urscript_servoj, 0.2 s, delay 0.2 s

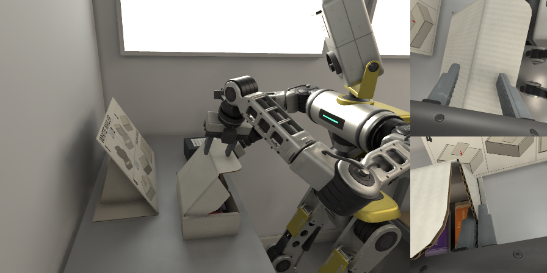R joints 77 34 -87 128 -157 96 90, 477 -92 118, 82 -4 -57, -4 -100 1, 2. L joints 87 27 -62 90 -87 92 -31, 483 36 220, 11 -41 -91, -99 5 -14, 52. Torso joints 411. Base. Camera 677 694 551, -21 -90 -39, -98 22 3
servoj([1.3401, 0.5965, -1.5222, 2.2263, -2.7362, 1.6768, 1.5689]) # right
rq_move(250) # right
servoj([1.5174, 0.4652, -1.0784, 1.5780, -1.5264, 1.6105, -0.5355]) # left
rq_move(133) # left
set_torso([0.411])
set_base([0.000, 0.000, 0.0000])

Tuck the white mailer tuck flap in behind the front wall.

servoj([1.3406, 0.5966, -1.5228, 2.2273, -2.7367, 1.6772, 1.5693]) # right
rq_move(157) # right
servoj([1.5143, 0.4673, -1.0783, 1.5769, -1.5258, 1.6102, -0.5385]) # left
